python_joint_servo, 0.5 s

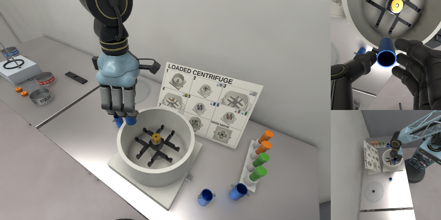R joints -29 29 -70 130 39 48 131, 463 -225 299, -1 2 -100, -95 32 2, 34, tips 0 -29 176, 30 23 177, 0 29 179, -30 24 177. Torso joints 580. Camera 111 -277 640, 66 -13 -74, -18 -98 1
arm.servo_j([-0.508, 0.510, -1.222, 2.268, 0.681, 0.832, 2.293])
arm.gripper.move(0.034)
arm.move_thumb(0.000, -0.029, 0.176)
arm.move_index(0.030, 0.023, 0.177)
arm.move_middle(0.000, 0.029, 0.179)
arm.move_ring(-0.030, 0.024, 0.177)
torso.move(0.580)

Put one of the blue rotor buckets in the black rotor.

arm.servo_j([-0.332, 0.599, -1.083, 2.273, 0.820, 0.759, 2.182])
arm.gripper.move(0.018)
arm.move_thumb(0.000, -0.019, 0.173)
arm.move_index(0.030, 0.021, 0.177)
arm.move_middle(0.000, 0.018, 0.177)
arm.move_ring(-0.030, 0.021, 0.177)
